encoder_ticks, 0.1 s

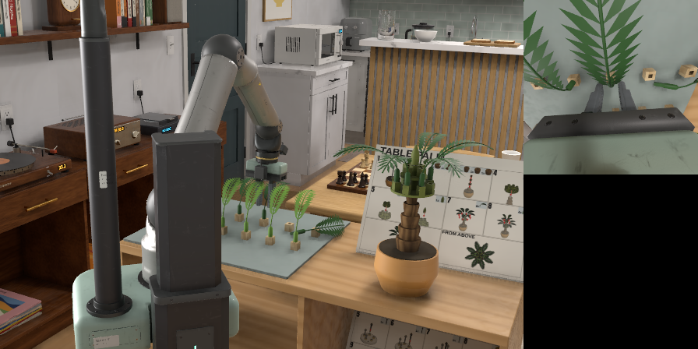R joints 39 33 -1 100 1 50 4, 437 -324 78, -5 5 -100, -70 -72 0, 26. Torso joints 516. Base. Camera -1272 202 686, 92 -28 -28, -28 -96 2
2488,2428,2037,3188,2061,2619,2092,26,516,0,0,2048

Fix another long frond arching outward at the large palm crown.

2490,2438,2037,3189,2062,2609,2090,26,515,0,0,2048
